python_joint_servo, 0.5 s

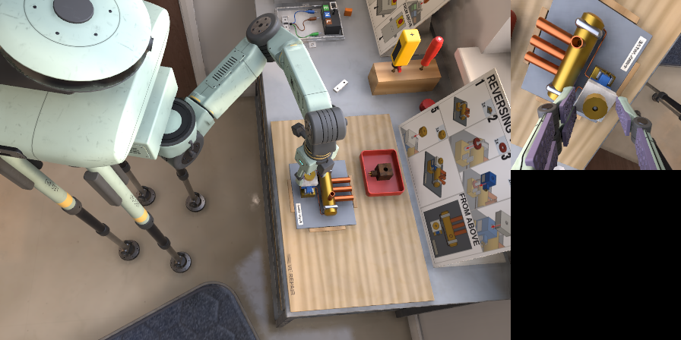R joints -61 103 62 122 63 106 159, 579 -15 103, 0 0 -100, -73 -68 0, 50. Torso joints 557. Base. Camera 510 -438 1053, -7 39 -92, 98 17 0
arm.servo_j([-1.070, 1.801, 1.074, 2.126, 1.100, 1.848, 2.783])
arm.gripper.move(0.050)
torso.move(0.557)
base.move(0.000, 0.000, 0.000)

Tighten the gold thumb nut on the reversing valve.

arm.servo_j([-1.060, 1.832, 1.031, 2.079, 1.059, 1.883, 2.790])
